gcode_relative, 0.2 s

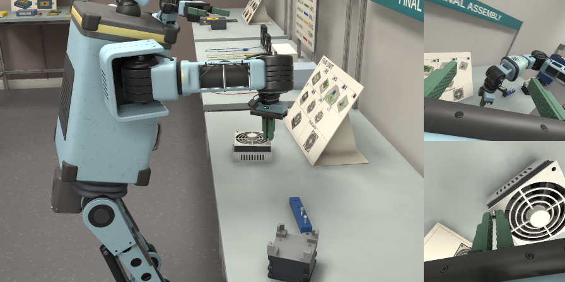R 469 -51 94, 0 0 -100, -67 75 0, 8. L 386 216 460, 49 -87 -7, -86 -49 14, 110. Base. Camera -220 -1513 756, 29 87 -39, 94 -33 -2

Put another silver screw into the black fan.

T1 G91 G1 X-0.1 Y0.1 Z-6.1 A0.0 B0.1 C6.7 S0.0
